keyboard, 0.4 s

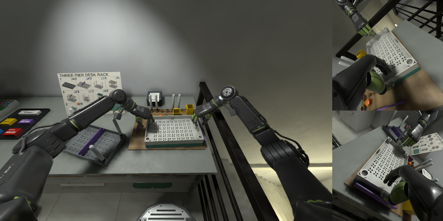R 196 495 419, 0 100 0, -100 0 -4, 23, tips 15 28 124, 24 66 125, 6 66 125, -10 40 66, -22 39 60. L -117 497 405, 0 100 0, -100 0 -4, 23, tips 15 -28 124, 24 -66 126, 6 -66 125, -10 -40 66, -22 -39 59. Base. Head 0 43. Camera 594, 0 68 73, 100 0 0

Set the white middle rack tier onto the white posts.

R> f22 L> d1 f21 w1
